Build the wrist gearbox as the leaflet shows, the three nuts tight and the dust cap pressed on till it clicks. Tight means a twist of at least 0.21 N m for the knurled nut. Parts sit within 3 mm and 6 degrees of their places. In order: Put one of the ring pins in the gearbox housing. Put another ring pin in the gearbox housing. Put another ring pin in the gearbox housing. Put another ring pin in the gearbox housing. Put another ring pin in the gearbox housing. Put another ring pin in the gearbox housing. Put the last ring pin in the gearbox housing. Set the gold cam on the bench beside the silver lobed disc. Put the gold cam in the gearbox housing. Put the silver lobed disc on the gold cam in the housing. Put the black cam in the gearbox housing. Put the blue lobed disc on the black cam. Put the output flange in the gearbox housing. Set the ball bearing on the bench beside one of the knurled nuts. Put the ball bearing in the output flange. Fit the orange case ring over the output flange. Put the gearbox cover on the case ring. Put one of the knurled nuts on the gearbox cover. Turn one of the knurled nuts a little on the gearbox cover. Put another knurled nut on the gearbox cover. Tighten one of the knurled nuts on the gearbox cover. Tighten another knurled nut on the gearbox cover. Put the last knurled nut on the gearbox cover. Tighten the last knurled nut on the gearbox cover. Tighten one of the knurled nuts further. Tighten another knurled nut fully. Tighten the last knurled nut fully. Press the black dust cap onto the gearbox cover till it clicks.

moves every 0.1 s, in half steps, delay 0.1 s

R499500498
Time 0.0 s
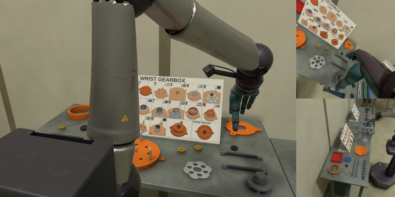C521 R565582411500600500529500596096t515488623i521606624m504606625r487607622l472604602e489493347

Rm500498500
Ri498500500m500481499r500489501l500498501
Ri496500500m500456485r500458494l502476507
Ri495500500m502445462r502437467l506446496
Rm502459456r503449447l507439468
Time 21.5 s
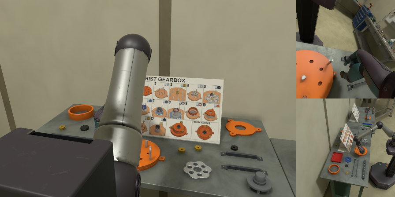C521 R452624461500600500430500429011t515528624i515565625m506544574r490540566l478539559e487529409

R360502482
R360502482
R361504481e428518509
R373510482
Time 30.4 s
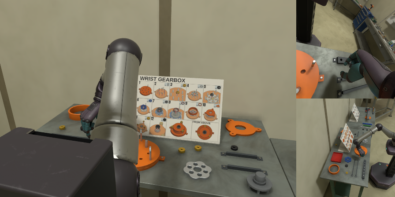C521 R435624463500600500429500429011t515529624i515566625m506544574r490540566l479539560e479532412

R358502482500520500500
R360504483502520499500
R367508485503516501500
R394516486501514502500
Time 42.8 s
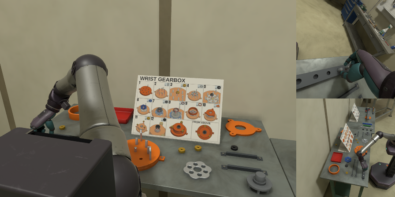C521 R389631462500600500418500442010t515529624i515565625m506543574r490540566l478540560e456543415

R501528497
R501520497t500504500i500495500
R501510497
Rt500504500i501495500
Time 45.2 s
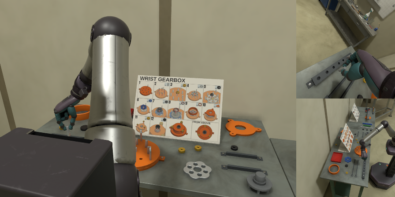C521 R418612459500600500402500482001t515535624i516556625m506545563r490541557l478541552e476517400

R640484486499556498500
R639488484499556498500
R640492486499554498500
R639498484500552500500
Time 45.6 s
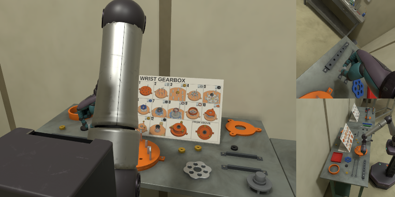C521 R444609457501600500402501518001t515535624i516556625m506545563r490542556l478542552e487506386

R635514486500550500500
R626534485500548500500
R602568489500544500500e531508502
R572592491500538500500
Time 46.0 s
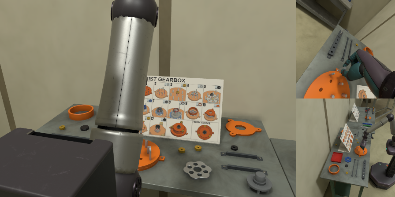C521 R465614455500600500410500544001t515535624i516556625m506545563r490542556l478542551e493504381

R543596493499530498500
R522580495499520498500
R509550496
R501524497502504499500
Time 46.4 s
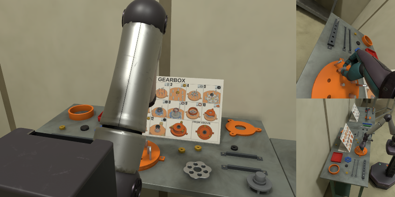C521 R471628455500600499417501556001t515535624i516556625m506545563r490542556l478542551e498509386

hold
hold
R501498497
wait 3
R500502500
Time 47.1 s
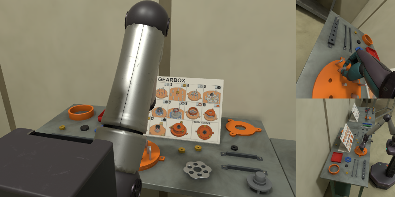C521 R470630455501600500418501557001t515535624i516556625m506545563r490542556l478542551e499509387

R498506501
R498510501
R500510500
R502512499
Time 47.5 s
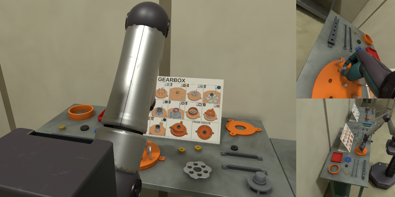C521 R470631455501600500418501557001t515535624i516556625m506545563r490542556l478542551e499510388

R501510497
R501512497
R501512497
R501512497
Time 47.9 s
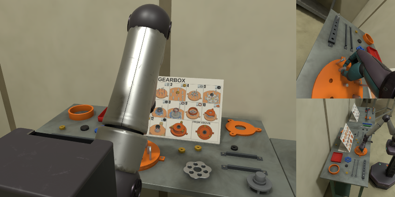C521 R470633455501600500418501557001t515535624i516556625m506545563r490542556l478542551e500511389

R501510497
R499506498
hold
R501500497
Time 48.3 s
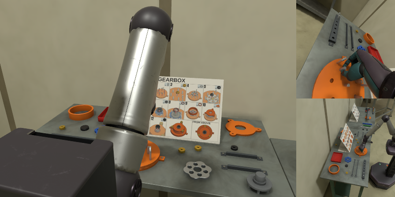C521 R470635455501600500418501557001t515535624i516556625m506545563r490542556l478542551e501512390

hold
hold
hold
Rt501508498i501493498r500501499
Rt500503499i500497499r500501500
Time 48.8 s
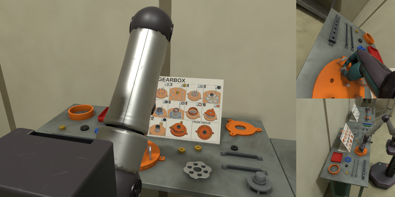C521 R470635455501600500418501557001t515535624i516556625m506545563r490542556l478542551e501512390

Rt500499500i500501500r500499500
Rt500497500i500503500r500499500
Rt500495500i499505500
Rt500494500i499508500m500498503r500500503l500499501
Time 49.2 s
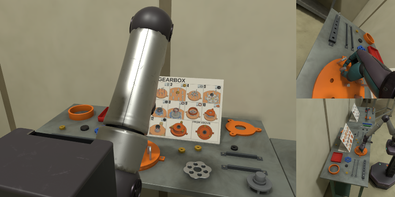C521 R470635455501600500418501557004t515532624i516559625m506545563r490542556l478542551e501512390

Rt500497500i499506500m500498505r500499504l501498505
Rm500499507r500499508
R499494498l500499503
R499472498m500500503l500500502
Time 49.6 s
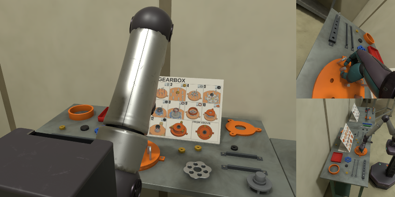C521 R470635455501600500418501557011t514528624i515566626m506543569r490540562l479540556e501512390

R493446499500496500500i500499500m500500502r500500502l500500502
R464424502500488500500m500500502
R430418504501476502500m500500502r500500501l500500502
R397430509500468500500m500500502
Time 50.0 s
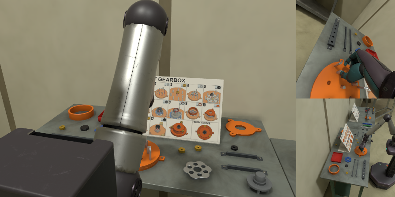C521 R467626456500600500416500554010t515528624i515565626m507543572r490540565l478539558e498509387

R378448510500462500500e443496509
R368466511500458500500m500501502e444508526
R363478510500454500500e447518538
R361486511501452502500e448528546
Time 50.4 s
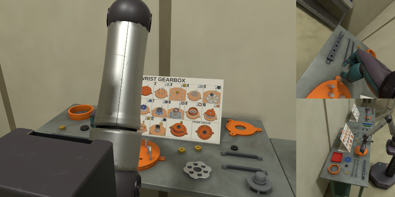C521 R447618458501600500406501534011t515528624i515565626m507543574r490540566l478539559e489507387

R359492512501452502500
R359496512501450502500
R359498510500450500500
R361500509500450500500
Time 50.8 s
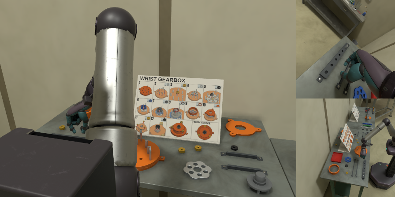C521 R421617461500600500400500502011t515528624i515565626m507544574r490540566l478539559e477515397

R361504509500452500500
R361508511501454502500
R363514510501456502500
R365526510501460502500
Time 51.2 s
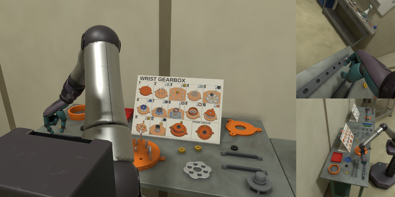C521 R400618463500600500402500478011t515528624i515565626m507544574r490540566l478539559e468523404

R376538509500464500500
R406548505500474500500
R442552503501482502500
R474538500
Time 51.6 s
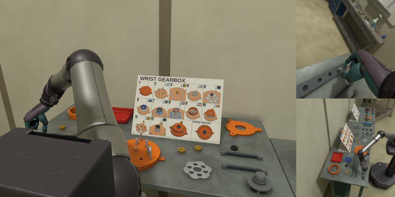C521 R381624464500600499408500460011t515528624i515565626m507544574r490540566l478539559e454539412

R493520499501496502500
hold
hold
R501498497
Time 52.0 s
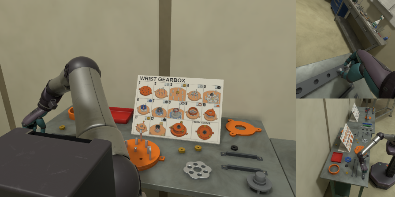C521 R379628465500600500410499457011t515528624i515565626m507544574r490540566l478539559e451544414

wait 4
R503496497
hold
hold
hold
R502512499
R502526499502500499500e488514503
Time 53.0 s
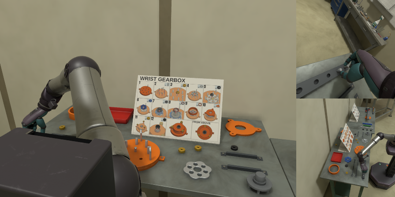C521 R379628465500600500410499457011t515528624i515565626m507544574r490540566l478539559e452544414

R503536497
R501534497
R500528496
R501520497
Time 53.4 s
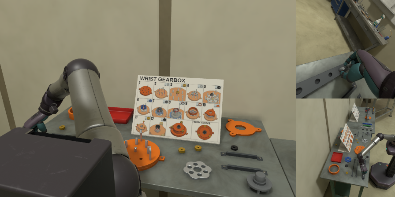C521 R379634465500600500410500457011t515528624i515565626m507544574r490540566l478539559e450546414

hold
hold
hold
Rt501504501i501494500
hold
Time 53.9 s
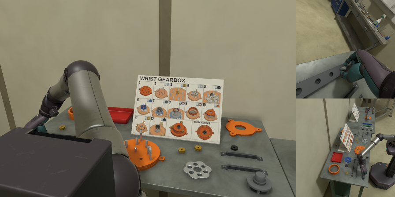C521 R379636465500600500410500457010t515529624i515565626m507544574r490540566l478539559e450548415

Rt500504500i500494500
Rt500506500i500494500
Rt500506500i501494500
Rt500503500i501496500
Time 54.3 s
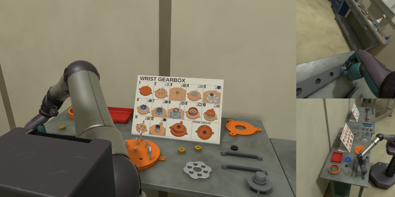C521 R379636465500600500410500457003t515533625i516558626m507544574r490540566l478539559e450548415

Rt500504498i501494498m500500499
Rt501508497i502490496m500500497r500500498l501500498
Rt501512496i502487495r500500497
R501486497t501512496i501489496m500500497l501501497
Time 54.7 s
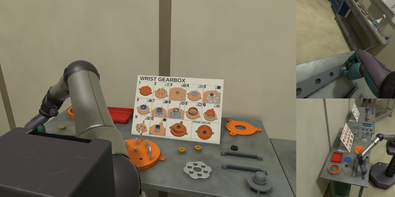C521 R379636465500600500410500457001t515534625i516556626m507544573r490540565l478539559e450548415

R503468497t501513496i501488496m500500497r500500497
R509442496m500500497r500500497l500500498
R522420495500498500500m500500497r500500497l500500498
R548408490
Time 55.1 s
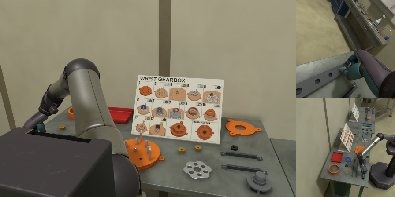C521 R380630464500600500410500457000t515535624i516556626m507544569r490540561l479540555e452543413

R576406485500496500500m500500497r500500497l500501498
R604418479500496500500
R622434474500494500500m500500497r500501497l500501498
R632452472499494498500e573434467
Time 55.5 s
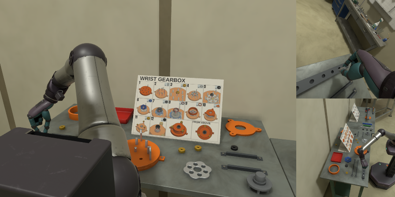C521 R392616462500600501410500456000t515535624i516556626m507544566r490540558l479541553e462530408

R636464472497494499500t502512496m500501498l500501498e570442466
R639474474497494499500m500501498r499501499e567450467
R641482473498494501500e567456469
R642488472500492500500
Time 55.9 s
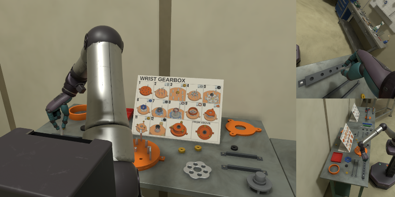C521 R412611459500600500412500453001t515535624i516556626m507545564r490541556l478542551e471522404

R642494472r500502499
R641496473499492498500
R641500473499494498500
R641504473499492498500
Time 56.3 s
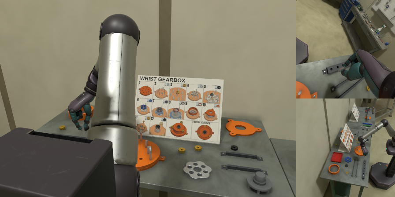C521 R435609455500600501414500450001t515535624i516556626m507545563r490543556l478542551e483516398

R642506472500494500500
R641512473498494501500e547492482
R641516473500494500500e544498486
R638526472499494498500
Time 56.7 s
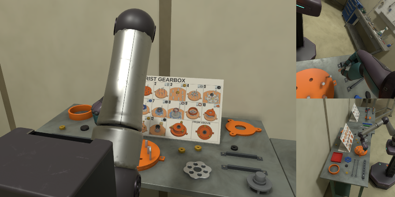C521 R458610451500600501416500446001t515535624i516556626m507545563r490543555l478542551e492513394

R634538473499494498500
R622558476
R606574479500496500500
R574578484500496500500
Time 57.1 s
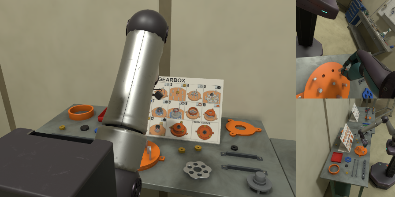C521 R483618446500600500417500444001t515535624i516556626m507545563r490543555l478542551e502516394

R543570488
R517546493
R507524495
hold
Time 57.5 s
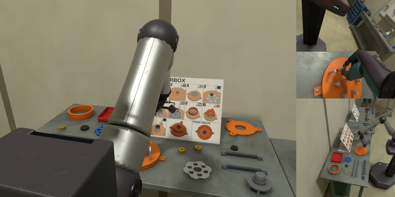C521 R490628445500600500418500442001t515535624i516556626m507545563r490543555l478542551e505520397

hold
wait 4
R500498500
hold
R499500498
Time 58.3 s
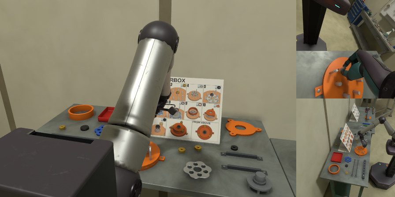C521 R490629445500600500418500442001t515535624i516556626m507545563r490543555l478542551e505520397

hold
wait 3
R499502498497500503500
R499506498493500505500
R499510498493500505500
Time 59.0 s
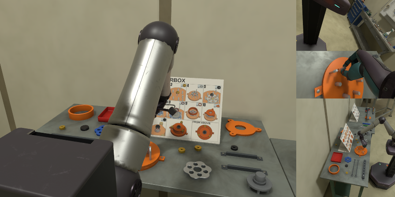C521 R490630445499600499418498442001t515535624i516556626m507545563r490543555l478542551e506521398

R500510500
R500510500
R499512498
R501512497
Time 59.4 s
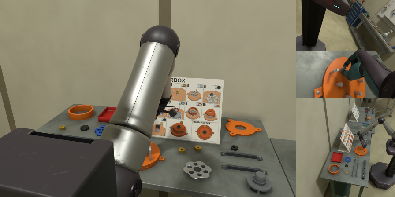C521 R490632445498600497418496442001t515535624i516556626m507545563r490543555l478542551e506523400

R501512497
R501512497i502487495
R501512497
hold
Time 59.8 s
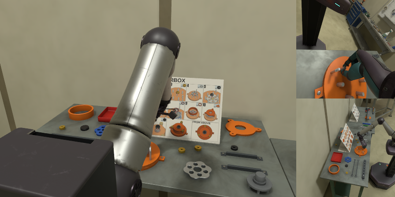C521 R490634445498600497418496442001t515535624i516556626m507545563r490543555l478542551e507525401

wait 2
Rt501509498i502490497
Rt500503499i500497499
Rt500499500i500501500
Rt500497500i499503500
Rt500495500i499505500
Rt500493500i499509499m500498503r500498504l500498504
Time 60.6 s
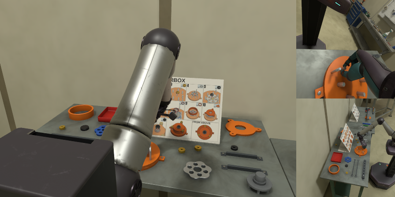C521 R490635445498600497418496442005t515531624i516559626m507545563r490543555l478542551e507525401

Rt500497500i499507499m500497505l500499503
Ri500504500m500500506r500498507l501498506
R499494498m500500504l500500503
R499474498r500500502l500500503
